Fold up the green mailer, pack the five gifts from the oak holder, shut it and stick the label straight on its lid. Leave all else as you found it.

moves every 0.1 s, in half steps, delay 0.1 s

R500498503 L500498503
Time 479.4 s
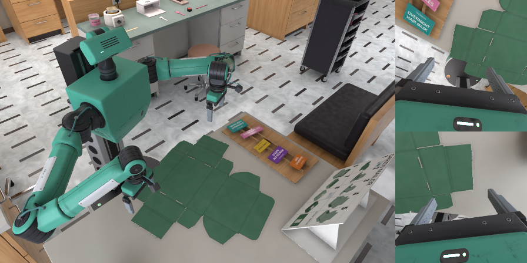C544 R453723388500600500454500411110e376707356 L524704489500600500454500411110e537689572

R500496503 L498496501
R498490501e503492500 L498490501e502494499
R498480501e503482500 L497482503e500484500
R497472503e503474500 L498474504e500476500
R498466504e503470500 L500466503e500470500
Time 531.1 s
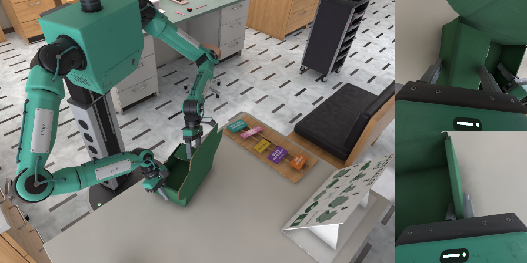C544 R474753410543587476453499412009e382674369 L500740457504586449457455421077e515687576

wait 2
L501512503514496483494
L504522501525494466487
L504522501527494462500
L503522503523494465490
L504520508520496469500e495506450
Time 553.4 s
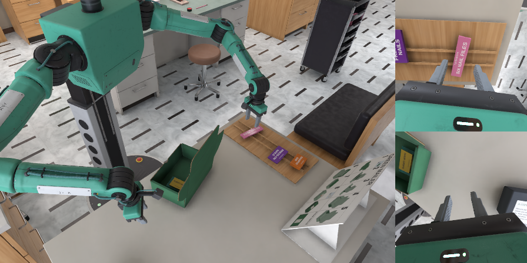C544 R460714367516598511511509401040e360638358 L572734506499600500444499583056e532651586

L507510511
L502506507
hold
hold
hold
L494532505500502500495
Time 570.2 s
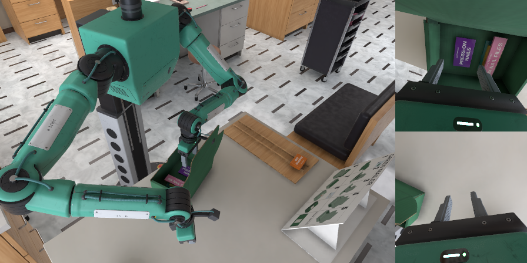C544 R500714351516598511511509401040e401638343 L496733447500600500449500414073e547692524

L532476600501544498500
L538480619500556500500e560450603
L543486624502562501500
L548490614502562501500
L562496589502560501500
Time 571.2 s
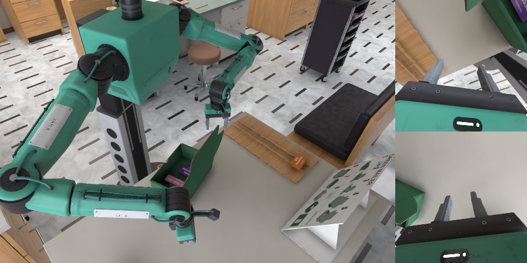C544 R500714352516598511511509401040e400638343 L529726488500600500400500495073e568663572

L625506476500540500500
L624508465501536498500
L628506452499534497500
L637506444499532497500
L643506438498530499500e516488429
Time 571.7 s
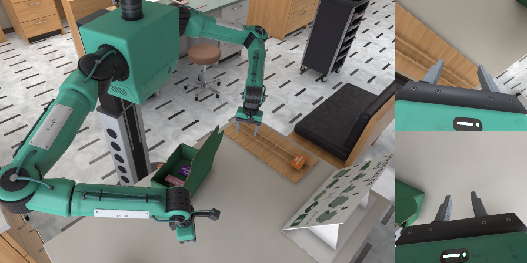C544 R500714352516598511511509401040e400638343 L564728480500600500405499532073e572654571

L644510436500530500500e513490418
L639510437499526497500e508498408
L631512443499524497500e501504402
L614512450499520497500
L594512460499516497500
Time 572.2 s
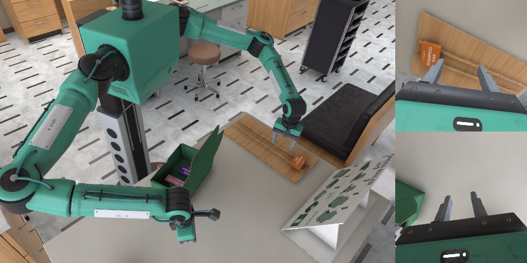C544 R500714351516598511511509401040e400638343 L603731463499600500417499555073e574652549

L571512474499512497500
L546512487501508498500
L523512501
L508510507
L501506509499500497500
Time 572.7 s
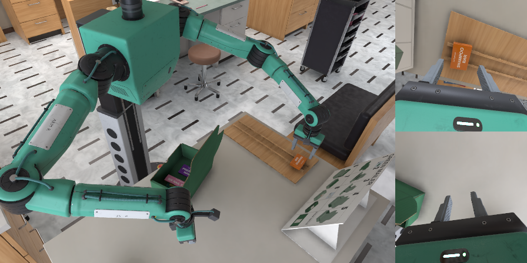C544 R500714351516598511511509401040e400638343 L620735457499600500423499563073e572654533

hold
hold
hold
L499532504500500500494
L500564506
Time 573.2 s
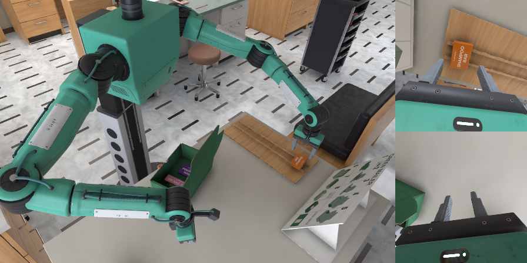C544 R500714352516598511511509401040e400638343 L621736458500600500423500563073e572654534

L500570506
L499554502500500500504
L497536501
L499518502499500497475
L499508504
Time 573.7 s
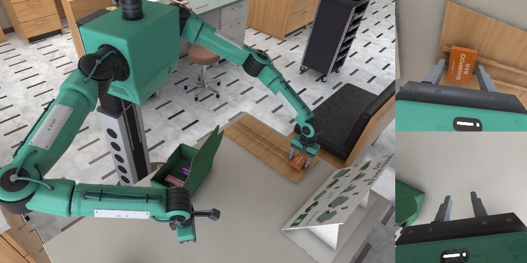C544 R500714352516598511511509401040e400638343 L621751458499600500423499563067e568662527

hold
hold
L499494504
L499480504e508488496
L494462505500500500490e513476512
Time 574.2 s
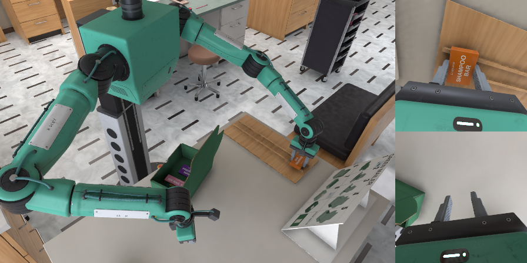C544 R500714352516598511511509401040e400638343 L621752458500600500423500563049e567663528

L465440510500494500500
L432422516499488502500
L415418524499484502500
L399438533499482502500
L384464541501480503500e506484573
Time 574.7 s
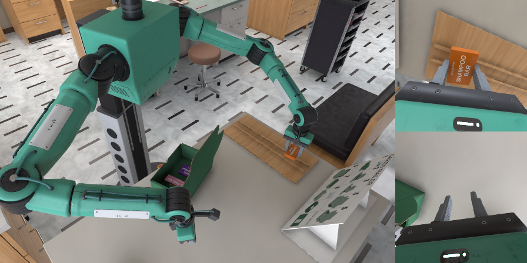C544 R500714352516598511511509401040e400638343 L609736461501600500418501557049e573654544

L378478548501480503500e501490570
L376480554499482502500e496498566
L377484558499482502500e492502565
L381488559501480503500e491504556
L380492555501480503500e489508547
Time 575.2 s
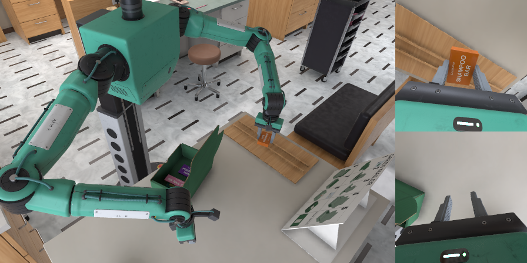C544 R500714352516598511511509401040e400638343 L577729473501600499409501542049e573652565

L382494549499478502500
L384494543499476502500
L388494536501472503500
L383494526502464501500
L376492514500456500500
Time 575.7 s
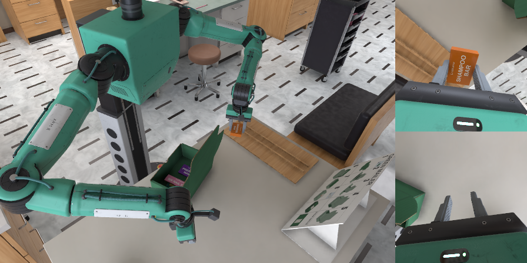C544 R500714352516598511511509401040e400638343 L546727486500600500402500521049e570656574

L370492499500446500500e490552453
L371492485499440502500
L388494469499440502500
L407496454500442500500
L434500442500448500500
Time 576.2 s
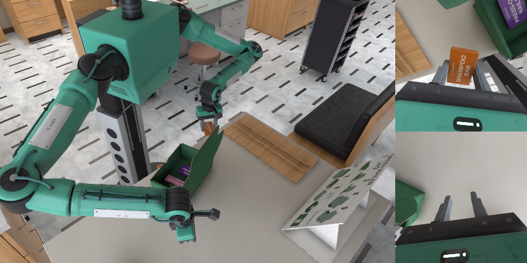C544 R500714352516598511511509401040e401638343 L514725484500600500404500472049e566672561

L453502437499454502500
L462504434499456502500
L465506430500458500500e466534422
L469508425498460499500e466528422
L472508422498460499500
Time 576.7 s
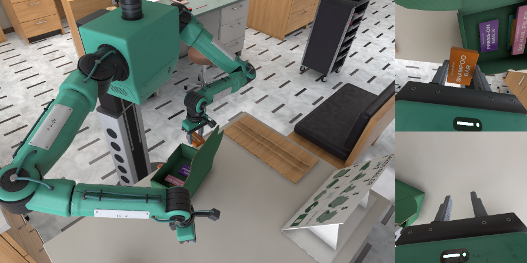C544 R500714352516598511511509401040e401638343 L500726466500600501426500433049e556685538

L477510419498462499500
L482510423498466499500
L490506453498480499500
L497500484
hold
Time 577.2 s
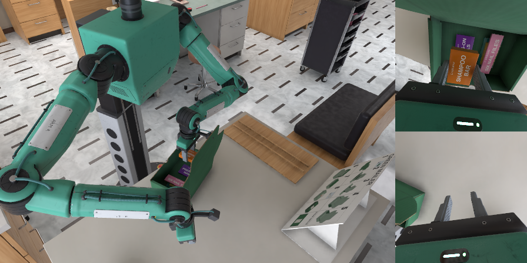C544 R500714351516598511511509401040e401638343 L495729446500600501450501413049e546691521

hold
L499498504500500500500
hold
L500516500
L501548496500498500500
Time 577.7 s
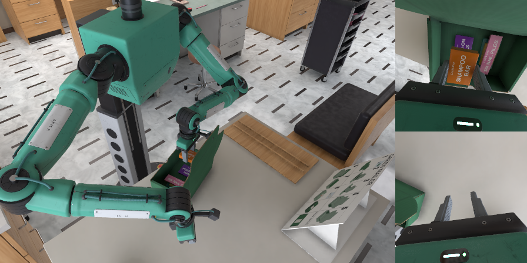C544 R500714352516598511511509401040e401638343 L495729446500600500450500413049e546691521

L501568496
L501570498500498500500e488514511
L500566500e491512510
L500560500e489514509
L499548502e491512510
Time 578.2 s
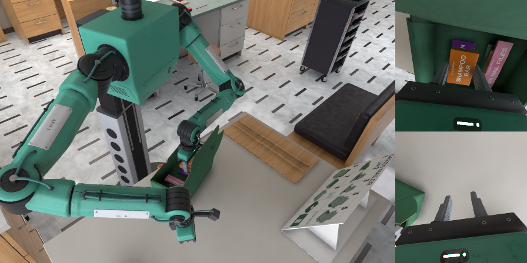C544 R500714352516598511511509401040e401638342 L495746444500600501452501413049e543695523

L501528504
L501512504498500499515
hold
hold
hold
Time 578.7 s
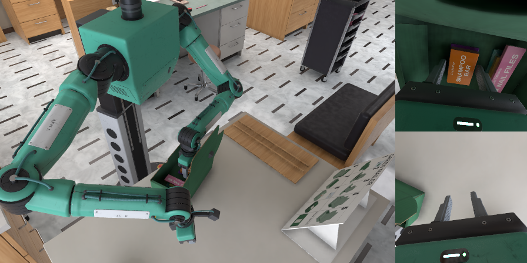C544 R500714352516598511511509401040e401638342 L495753444500600500452500413064e542697525

L499488502
L499468502
L499448504
L500436508
L502428513500502500500e522478490
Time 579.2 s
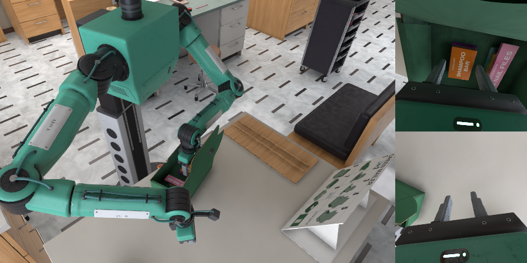C544 R500714352516598511511509401040e401638342 L495747444500600500452500413064e543696525

L504422514500506500500e524472489
L504420514499514502496e526470491
L502422513495526503500
L500426513488540505488
L500424513481556507500
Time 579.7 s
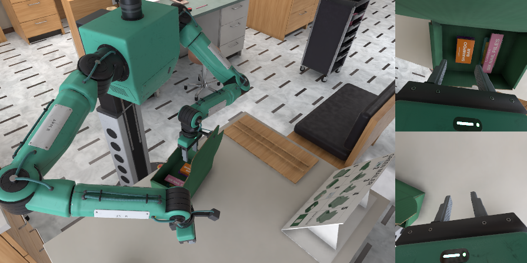C544 R500714352516598511511509401040e401638343 L496727447499600498442498418060e549689523

L501444511482550505500
L500470506491528503500
hold
L498500499500500500500
hold
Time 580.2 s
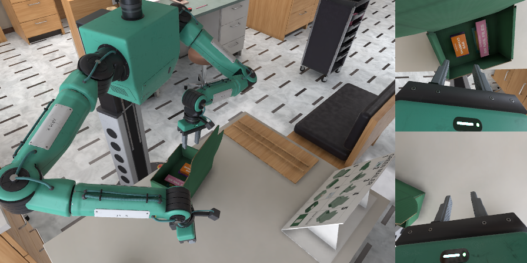C544 R500714352516598511511509401040e401638343 L496715449493599488419487442051e556682527

hold
hold
L501498504
L501500504
L501500504
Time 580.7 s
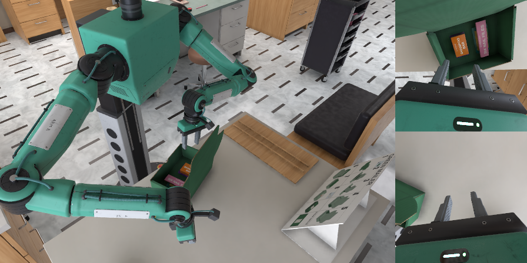C544 R500714352516598511511509401040e401638343 L496715449493599488420487442051e556683527

hold
hold
B499500500
B492501500
B478503500
B463505501
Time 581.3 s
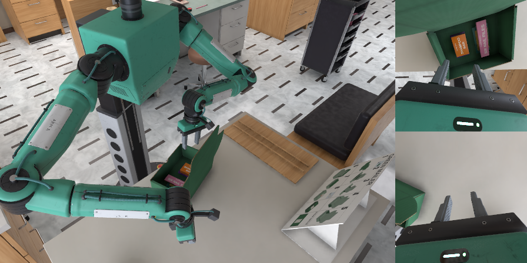C544 R500715352516598511511510401040e399638343 L496716449493599488420487442051e555683528

B452507501
B447508501
B445508501
B450507501
B460505501
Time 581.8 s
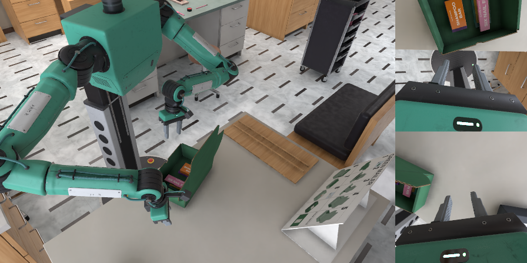C544 R478714368516598511512509401040e379638358 L474715465493599488420487442051e534683543

B474503500
B489502500
hold
hold
hold
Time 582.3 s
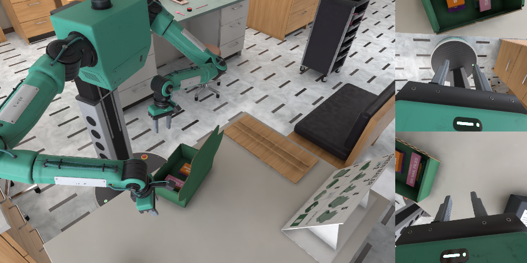C544 R469714374516598511512509401040e370639365 L465715472493599488420487441051e524682550

hold
hold
hold
hold
hold
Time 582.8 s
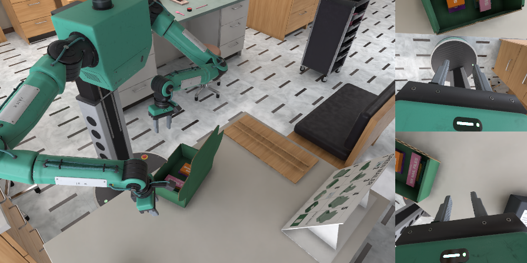C544 R469714375516598511512509401040e370638365 L465715472493599488420487442051e524683550

hold
R515476499512466483506 L561474505489518501500
R533454494524432466500 L623450508477536499500
R544452495527424460500 L646446509473542500500
R541462503527430462504 L639454506471542499500
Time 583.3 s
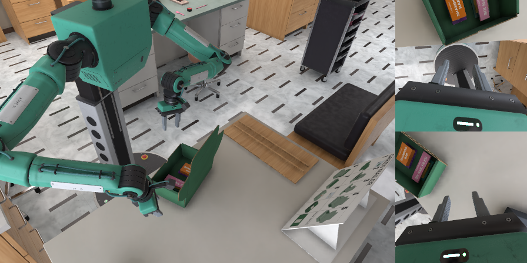C544 R472710373523594524537515408046e369638365 L478710472491598481413483454051e531676560

R534472505524438466500 L626464498471544499500
R529480507520446471500 L613472494470546497500
R526486510516456476500 L606480492468546496500
R524490518512466481500 L596490489468546496500
R519494521508476488500 L591504483463554497500
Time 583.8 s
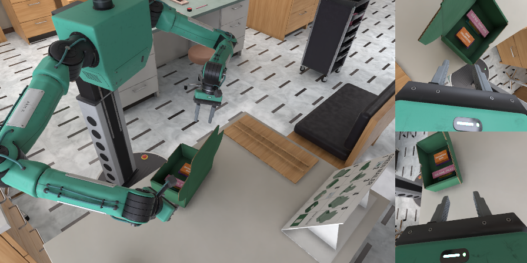C544 R482703374526578557583513445050e378644365 L512702471480590461403478498051e537666584

R516498524504486493500 L586516479458558495500
R514512528501494496500e521508500 L571524481459554495500
R511526531 L550524489468542496500
R507522523 L523518493480524496500
R501512515 L502510494
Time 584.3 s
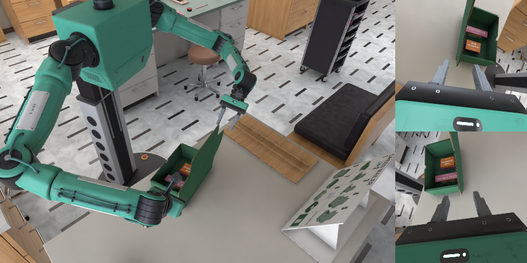C544 R487706380524574563590509456050e384647365 L533706466460575447414488549051e534671586

L494504498
hold
hold
hold
R505514518499502502490 L490514493502494501490
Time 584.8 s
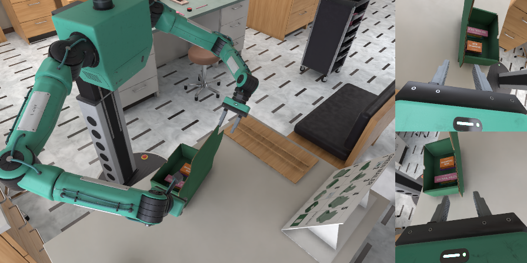C544 R487708382524574563589509456050e384648365 L533708465459573446415491552051e533672586

R509530532499506502478 L481530481502488501478
R510536535 L476534478502490501500
R509530530500502500495 L481530479500496500496
R506518521 L490520486
R503508511500500500476 L495508496500500500476
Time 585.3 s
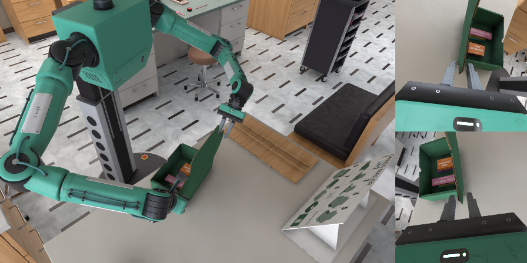C544 R490715388525574563588510454024e386652366 L529714460462574445412490547025e532676583

L497500501
hold
hold
R498498506500504500500 L497500503500496500500
R491498510496520499500 L490500505501478496500e500496521
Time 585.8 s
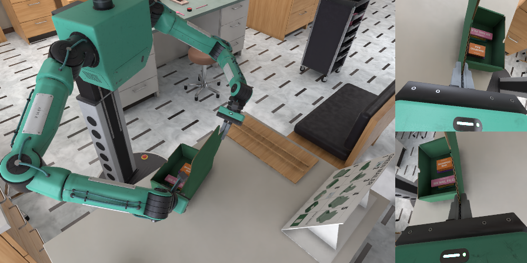C544 R490716389525574563588510454002e386652366 L529716460462574445412490547002e532676582

R482498515494542498500 L480498510502458494500
R474498523492560498500 L469500513501440492500
R473500527490568497500 L463500511501432490500
R479500525493562496500 L467500506500440494500
R484502522494552498500 L473502500499450496500
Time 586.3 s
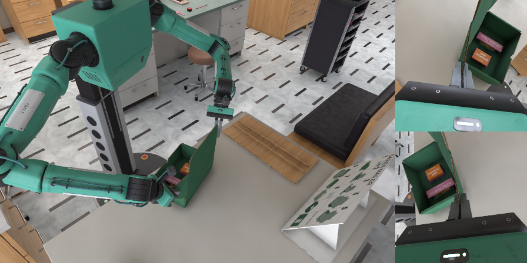C544 R485715393549575544562505422002e370645366 L523715462492576435400496508002e529678590

R487502521496548499500 L478502497499454496500
R486502523496546499500 L478504497499456496500
R488504524497544497500e485520508 L478504497499458497500
R490504524499544497500e490540512 L478504497497458497500
R492506525499546497500e496552513 L477504495497456497500
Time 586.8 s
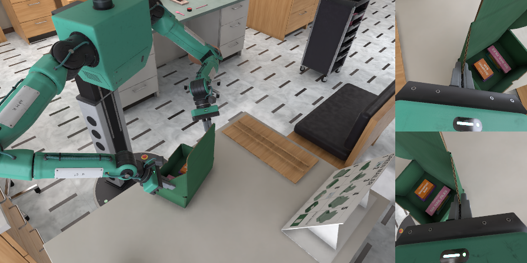C544 R482716398566574513520499402002e362643368 L517715461525574437407500464002e519691586

R492506525499546496500 L478504495497456497500
R495508530498554493500 L475506492494448494500
R497510537498568487500 L468510488488434490500
R497512537497568482500e532636550 L468512488485434489500
R497512530498554480500e524622558 L471514491483446486500
